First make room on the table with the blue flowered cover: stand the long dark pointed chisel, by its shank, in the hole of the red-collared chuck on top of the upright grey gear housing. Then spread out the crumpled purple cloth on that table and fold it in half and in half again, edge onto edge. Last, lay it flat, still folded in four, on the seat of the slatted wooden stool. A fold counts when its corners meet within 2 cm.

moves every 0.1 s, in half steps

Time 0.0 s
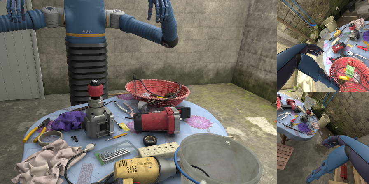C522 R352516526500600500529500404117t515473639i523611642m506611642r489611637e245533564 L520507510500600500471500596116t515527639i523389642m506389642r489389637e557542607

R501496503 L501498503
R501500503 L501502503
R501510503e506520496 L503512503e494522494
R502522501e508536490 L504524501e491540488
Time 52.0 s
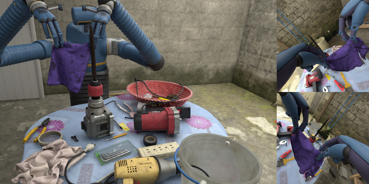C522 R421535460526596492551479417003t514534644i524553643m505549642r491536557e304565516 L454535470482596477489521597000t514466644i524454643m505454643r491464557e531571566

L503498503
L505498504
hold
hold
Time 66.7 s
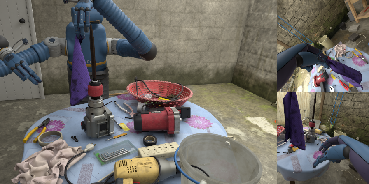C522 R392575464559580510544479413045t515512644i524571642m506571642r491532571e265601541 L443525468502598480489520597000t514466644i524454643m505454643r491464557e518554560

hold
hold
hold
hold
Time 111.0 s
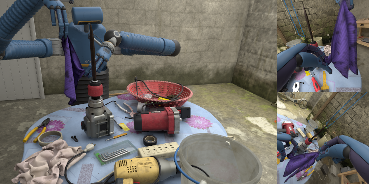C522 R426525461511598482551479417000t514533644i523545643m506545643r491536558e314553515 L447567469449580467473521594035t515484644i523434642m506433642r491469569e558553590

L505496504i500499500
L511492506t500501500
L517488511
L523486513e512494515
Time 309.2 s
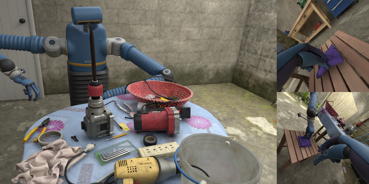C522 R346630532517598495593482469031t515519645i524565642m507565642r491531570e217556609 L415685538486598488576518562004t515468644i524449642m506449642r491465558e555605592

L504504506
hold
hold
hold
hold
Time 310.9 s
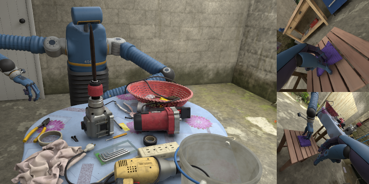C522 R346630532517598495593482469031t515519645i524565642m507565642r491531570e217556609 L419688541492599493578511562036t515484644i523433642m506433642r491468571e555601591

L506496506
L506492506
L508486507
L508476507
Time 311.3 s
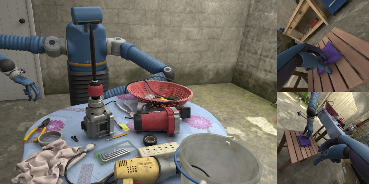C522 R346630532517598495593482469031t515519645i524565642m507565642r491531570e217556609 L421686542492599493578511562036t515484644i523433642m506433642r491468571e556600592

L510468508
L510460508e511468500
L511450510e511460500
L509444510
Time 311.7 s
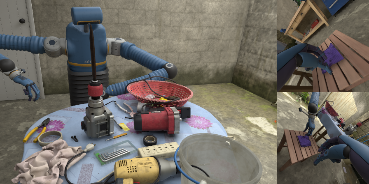C522 R346630532517598495593482469031t515519645i524565642m507565642r491531570e217556609 L423677543492599493578511562036t515484644i523433642m506433642r491468571e559594593

L508450507
L506464506
L506480502
hold
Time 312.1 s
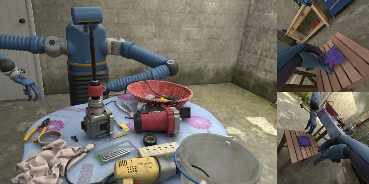C522 R346630532517598495593482469031t515519645i524565642m507565642r491531570e217556609 L424671544492599493578511562036t515484644i523433642m506433642r491468571e561589594

hold
hold
R501508485499496497500 L496504501503500497500
R501522467500492494500 L492514499505500491500
R503538444502488488500 L489528496509500486500
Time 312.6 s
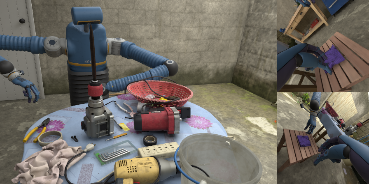C522 R346632529519598495594480472031t515519645i524565642m507565642r491531570e218559606 L423673544495600495578507562036t515484644i523433642m506433642r491468571e559588591

R504546429502484484500 L486534493512500485500e454490449
R505548423500480483500 L487532495511500487500e458488453
R504548425500480483500 L492528499509500488500
R504546429500482483500 L501524504
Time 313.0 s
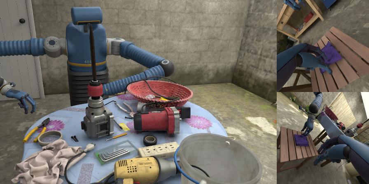C522 R347643513532595500594469484031t515519645i524565642m507565642r491531570e221574594 L421681543505600503578494562036t515485644i523433642m506433642r491468571e551586583

R506544432499482485500 L507518505
R506544432499482485500 L508516507500500500500
R504548429502482484500 L507516509
R503550427502480484500 L506514506
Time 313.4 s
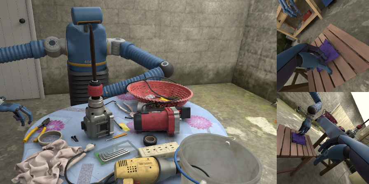C522 R349654498543590506590457497031t515519645i524565642m507565642r491531570e228590582 L422685544506600504578493562036t515485644i523433642m506433642r491468571e551589583

R506550425500480483500e557588436 L507512505
R512550426500482483500 L505510504
R520550426499482485500 L504510506
R539556433501482485500
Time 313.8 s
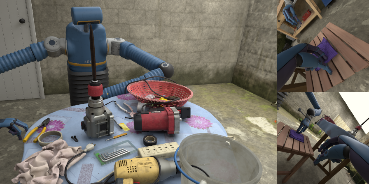C522 R352665482553584514583445510031t515519645i524565642m507565642r491531570e241609569 L423688545506600504578493562036t515485644i523433642m506433642r491468571e552591584

R558556440501482485500
R569556444500482487500e608578426
R574554444500484487500e614568426 L502496501m500500501
R579548448500484487500e621560429 L502488501
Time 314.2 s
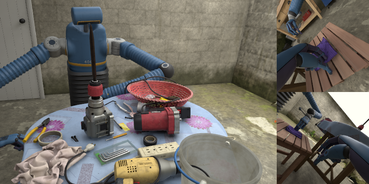C522 R363676471559578522576437519031t515519645i524565642m507565642r491531570e263626554 L423688545505600504578493562036t515485644i523433642m506433642r491468571e552591585

R585542452500484487500e629554432 L501478503
R588532455498484487500e636554441 L501464503
R584530462500486489500e639552452 L501458503
R571524475501490492500e614534462 L504448501
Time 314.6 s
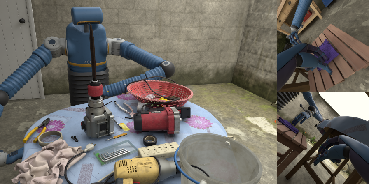C522 R384686460565570531564429527031t515519645i524565642m507565642r491531570e290637542 L424682545506600504578493562036t515485644i523433642m506433643r491468571e553587584

R556512486499494496500e585514471 L505440504
R544508490499496497500e566508477 L505436504
R541504493499496497500e559504479 L505434504
R533506497499496497500 L505448504
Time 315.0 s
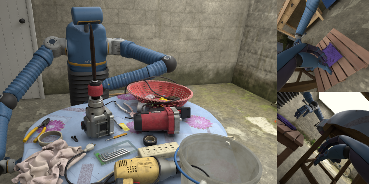C522 R394689457566567534560426530031t515519645i524565642m507565642r491531570e303639537 L425669546506600504578493562036t515485644i523433642m506433643r491468571e555578585

R524502498 L506460502
L504478501
R504496501 L501490503
R502494501500500500500
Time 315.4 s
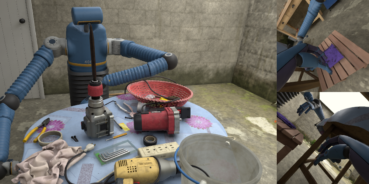C522 R397690456566567534560426531031t515519645i524565642m507565642r491531570e307639537 L425664546506600504578493562036t515485644i523433642m506433643r491468571e556574586

hold
R499494502 L500496500
R490492503 L500486500e497488497
R479490505497502501500 L500472500
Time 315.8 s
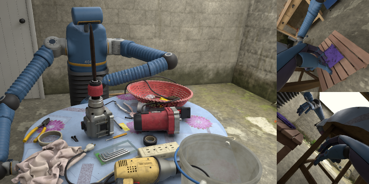C522 R397689456566567534560426531031t515519645i524565642m507565642r491531570e306639537 L425663546506600504578493562036t515485644i523433642m506433643r491468571e555573586

R463482508494502500500 L498454499
R449480511492502499500 L496438499
R433472514492504499500 L496414494e498442499
R422466516489506500500e422488527 L496398492e497428501
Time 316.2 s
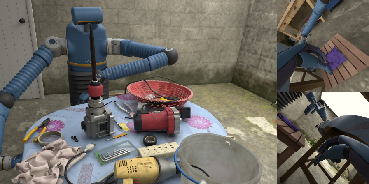C522 R386686458567569529560427533031t515519645i524565642m507565642r491531570e294638541 L424651545505600504578493562036t515485644i523433642m506433643r491468571e555564586

R422460523487506500500e415482535 L498390493500496500500e499428508
R430454530485506499500e415482540 L501386492499494502500e502432513
R441450540485506499500e415482546 L505386491499490502500e504436518
R453446547484506498500e416478550 L510386491499486502500e505440521
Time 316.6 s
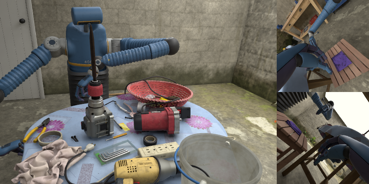C522 R371678464568571518562431538031t515519645i524565642m507565642r491531570e273634551 L424627543504600503575494566036t515485644i523433642m506433643r491468571e556548589

R466440554483508500500 L513384492499482502500e508442524
R474436561481508500500 L516384491497480503500
R481434563482508498500 L520386492497478503500e510448531
R486436563482508498500 L524390494497478503500e510444536
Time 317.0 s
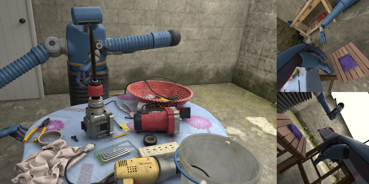C522 R365665475568573504565437543031t515519645i524565642m507565642r491531570e254626563 L427603540502600502565497576036t515485644i523433642m506433643r491468571e559535596

R493438561482508498500 L534394495497482503500e513454541
R499442557484508498500 L546404497497484501500e522468546
R506446553485506499500 L559410502499486502500e529476555
R512448549484506498500 L570418506499490502500e538482567
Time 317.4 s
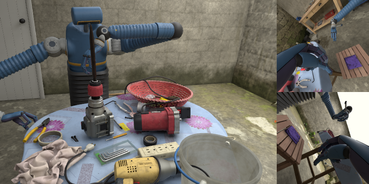C522 R364653486568572490567443547031t515519645i524565642m507565642r491531570e241616574 L436582540500600500555500584036t515485644i523433642m506433643r491468571e564526608

R519454547485506499500 L581424510500492500500
R524454545485506499500 L589430513501494498500
R527456544485506499500 L593430513501496498500
R525458543485506499500 L593432513500496500500e535508572
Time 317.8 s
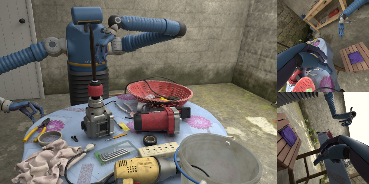C522 R369644495568570479570448550031t515519645i524565642m507565642r491531570e235609580 L455567542500600500551500586036t515485644i523433642m506433643r491468571e573527624

R524460540487506500500 L593436514500496500500e535508574
R521464537489504500500 L594442521e532516571
R517470530492502499500 L597454527500502500500e534530572
R513478522492502499500 L600466530498504499500e533534578
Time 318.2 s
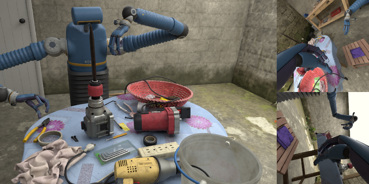C522 R373637502567568471571452551031t515519645i524565642m507565642r491531570e231603582 L475555546499600500550500587036t515485644i523433642m506433643r491468571e581530642

R510484514 L602478535498508499500
R504488508 L602486541499510502500
L604494546499512502500
R501496503 L606496547497514501500e522550591
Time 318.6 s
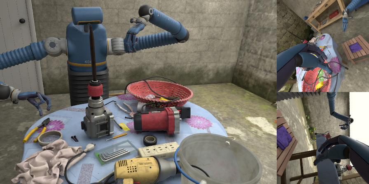C522 R374635504567568469572453552031t515519645i524565642m507565642r491531570e230602583 L497553554498600498556502583036t515485644i523433642m506433643r491468571e588541660

L604496546497514501500e517544589
L604498548500512500500
L604500548500514500500
L602504548499514502500
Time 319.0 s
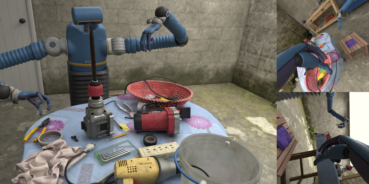C522 R375635504567568469572453552031t515519645i524565642m507565642r491531570e230602583 L517553562497600497563504578036t515485644i523433642m506433643r491468571e590551679

L599510551499514502500
L595518556499514502500
L592524559497516501500
L589530560498516499500
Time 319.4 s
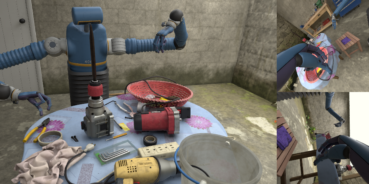C522 R375635504567568469572453552031t515519645i524565642m507565642r491531570e230602583 L540557575495600495572507569036t515485644i523433642m506433643r491468571e590561696

L583534560500516500500
L577534558499516502500
L565530549499514502500
L553522541500510500500
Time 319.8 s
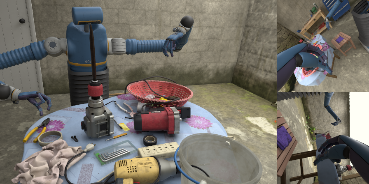C522 R375635504567568469572453552031t515519645i524565642m507565642r491531570e230602583 L557565587493600495580509560036t515485644i523433642m506433643r491468571e587567710

L536514530500508500500
L523508519
L509502510
hold
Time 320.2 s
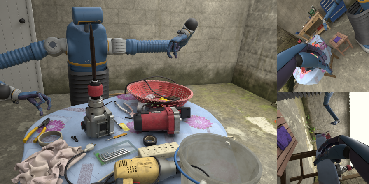C522 R375635504567568469572453552031t515519645i524565642m507565642r491531570e230602583 L563568591492600495582509557036t515485644i523433642m506433643r491468571e586569714

hold
hold
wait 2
R496498501 L496496499
R494498500
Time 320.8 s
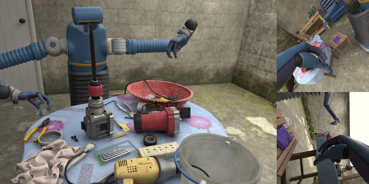C522 R374635504567568469572453552031t515519645i524565642m507565642r491531570e230602583 L563568591493600495582509557036t515485644i523433642m506433643r491468571e586569714

hold
L497496501500502500500
hold
R501498503498502499500t500498500i500502500m500502500
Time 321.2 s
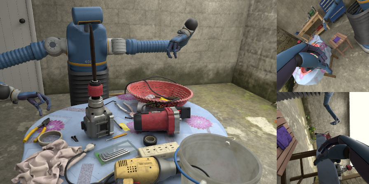C522 R374635504567568469572453552031t515519645i524565642m507565642r491531570e230602583 L563567591492600495582509556036t515485644i523433642m506433643r491468571e586568713

R516498510496504501500t500496500i500503500m500503500
R533498520491506501500i500503500e505504491
R557498536487510502500e509506486
R577500547482512502500e514512479
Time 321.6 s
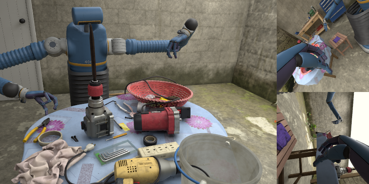C522 R384635509564566460575458551038t515515645i524568642m507568642r491531570e231602582 L563567591492600495582509556036t515485644i523433642m506433643r491468571e586569713

R577496547482512502500e518512473
R566498541485510501500e520508469
R558498538485510501500
R555498535487508502500
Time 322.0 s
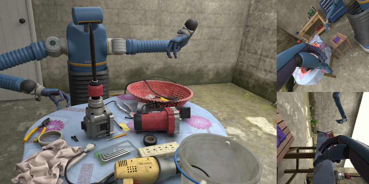C522 R398635517559561447580465549039t515515645i524568642m507568642r491531570e235603576 L563568591492600495582509556036t515485644i523433642m506433643r491468571e586569713

R550496533487506500500
R545498529489506500500e530550481
R543498528489506500500e535576491
R545498529489508500500
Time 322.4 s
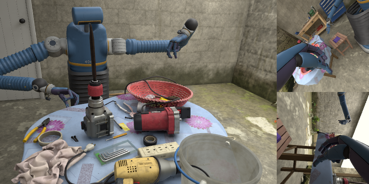C522 R408635522556557440582470548039t515515645i524568642m507568642r491531570e241612571 L563568591492600495582509556036t515485644i523433642m506433643r491468571e586569713

R558498534487510502500
R574500544482512502500e585640495
R587502548478516503500e605634485
R595504554476518502500e620620473 L497496501e502506494
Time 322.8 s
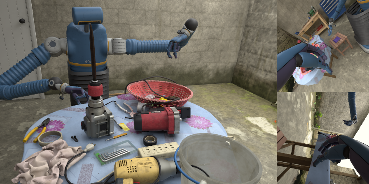C522 R424636531549549428587477543039t515515645i524568642m507568642r491531570e257638569 L563568591492600495582509556036t515485644i523433642m506433643r491468571e586569713

R600506558476516502500e632606471
R600514558476516502500e642614490
R601512556474516501500e654622515
R603518556473518503500e660624539
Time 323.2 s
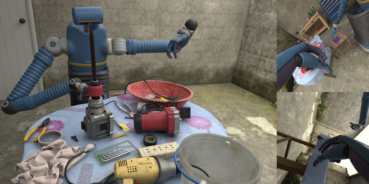C522 R446638541539536415592485536039t515515645i524568642m507568642r491531570e287662568 L563568591492600495582509556036t515485644i523433642m506433643r491468571e587569713

R603518556475518504500
R605520557475518504500
R604522555473516503500
R601520551473516505500
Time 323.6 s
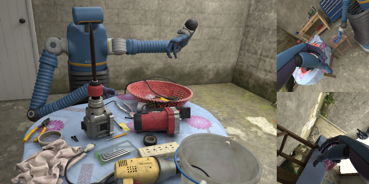C522 R468642552526520405597493525039t515515645i524568642m507568642r491531570e320683581 L563568591492600495582509556036t515485644i523433642m506433643r491468571e587569713

R593518544473518505500e619544560
R582516532473518503500e599522532
R565512521476516502500e578510513
R545508512482510502500
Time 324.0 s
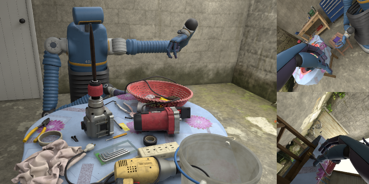C522 R483645558513503401599499513039t515515645i524568642m507568642r491531570e342689589 L563568591492600495582509556036t515485644i523433642m506433643r491468571e587569713

R527504508489506502500
hold
hold
hold
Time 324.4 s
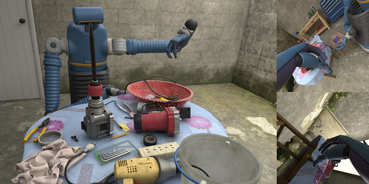C522 R485645558511499401599500511039t515515645i524568642m507568642r491531570e346690590 L563568591492600495582509556036t515485644i523433642m506433643r491468571e587569713

R502496490500502500500
R507498479500506500500
R512498468501512498500
R512500460503514499500t500501500i500498500m500498500
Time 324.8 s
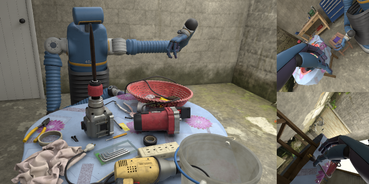C522 R487645553505500400600500505039t515515645i524568642m507568642r491531570e349690591 L563568591492600495582509556036t515485644i523433642m506433643r491468571e587569713

R508498460502510501500t500504500i500496500m500496500
R504496465500506500500t500505500i500497499m500498499r500500499e512492483
R500496470t499500500i500499500m500499500r500501500
R499498472t499500500r500500501
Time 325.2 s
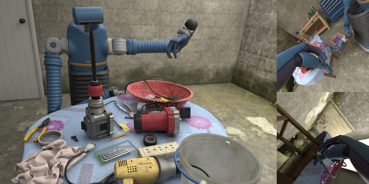C522 R488645546501500400600500501033t515518645i524565642m507565642r491532570e352689589 L563568591492600495582509556036t515485644i523433642m506433643r491468571e587569713

R498498476t500507500i499497499m500497499r500500499
R500496483t500501500i500499500m500499500r500499500
R498496493t501502500i500498500m500498500r500500499
R498496499t500497500i500501501m500501501r500500501
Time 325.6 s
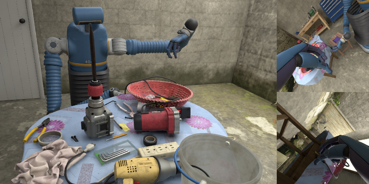C522 R488646542501500400600500501028t515521645i524563642m507563642r491531570e352688587 L563568591492600495582509556036t515485644i523433642m506433643r491468571e587569713

hold
Ri500501500
Rt500501500i500498500m500498500
Rt500504500i500495500m500495500
Rt500504500i500495500m500495500
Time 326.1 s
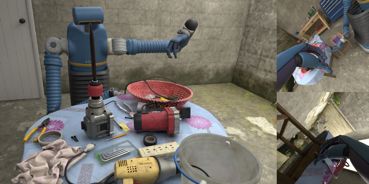C522 R488646542501500400600500501026t515521645i523561642m507561642r491531571e352688587 L563568591492600495582509556036t515485644i523433642m506433643r491468571e587569713

Rt500504500i500495500m500495500
Rt500504500i500495500m500495500
Rt500504500i500495500m500495500
Rt500499500i500499500m500494500
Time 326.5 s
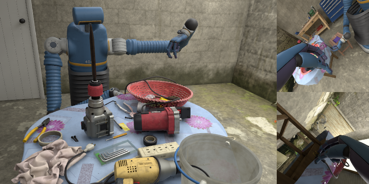C522 R488646542501500400600500501016t515524645i524556643m507555643r491531571e352688587 L563568591492600495582509556036t515485644i523433642m506433643r491468571e587569713

Rt500502500i500498499m500498499
Rt501509500i499496498m499498498r500501498
Rt501515500i499494498m499496497r500500496
Rt501515500i499494498m500495497r500500496
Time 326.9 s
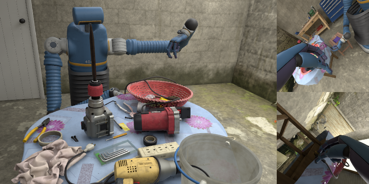C522 R488646542501500400600500501014t515526645i524555643m506555642r491532568e352688587 L563568591492600495582509556036t515485644i523433642m506433643r491468571e587569713

Ri499492497m500493497r500500496
Rr500501496
Rr500501496
Rr500501497
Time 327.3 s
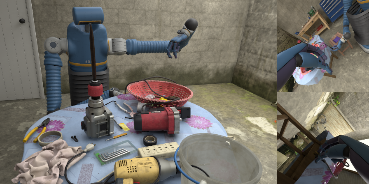C522 R488646542501500400600500501014t515527645i524555643m506555642r491533563e352688587 L563568591492600495582509556036t515485644i523433642m506433643r491468571e587569713

Rr500501497 L497496501500498500500
R496490505504500501500 L497494501500494500500
R493482512508500501500r500501497 L498492499501490498500
R493470521515498499500 L499490497501482498500
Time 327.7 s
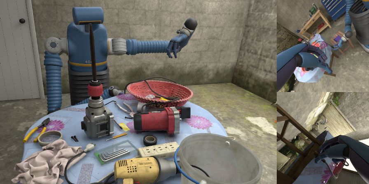C522 R487644544501505400600500501014t515527645i524555643m506555642r491534559e353688587 L563567591493600495579508561036t515485644i523433642m506433643r491468571e586569713

R489462526523500500500r500502498 L498488493500474500500
R487446531529500502500 L500486494500468500500
R488434534535500502500e566494511 L501484492498466499500
R488426528542500500500e581482493 L502482490498464499500
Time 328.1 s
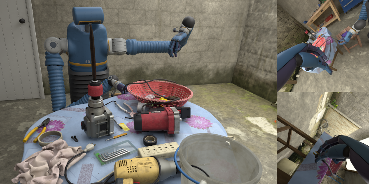C522 R485634551502528404600501502014t515526645i524555642m506555642r491536557e362688590 L564565588495600494562508578036t515485644i523433642m506433643r491468571e586570715

R491420520549500501500e591462461 L502482488500466500500
R493414514551498501500e596444435 L500482487500468500500
R494408511552498502500e601428426 L500480487499468497500
R494408506554500503500e600422430 L500482489499472497500
